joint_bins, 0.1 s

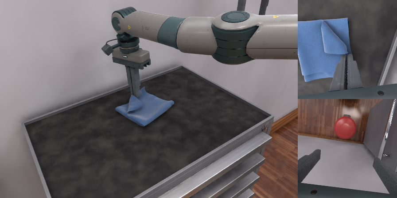R joints 101 1 -91 61 -80 95 -120, 691 62 1158, 0 0 -100, 0 100 0, 128. L joints 83 43 -78 31 81 -92 -83, 717 613 990, -5 -1 -100, 94 33 -5, 3. Torso joints 785. Camera 59 961 1468, 71 -43 -56, -55 -83 -5

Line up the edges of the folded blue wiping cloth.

128 128 128 128 128 128 128 255 128 128 129 126 129 128 126 40 128
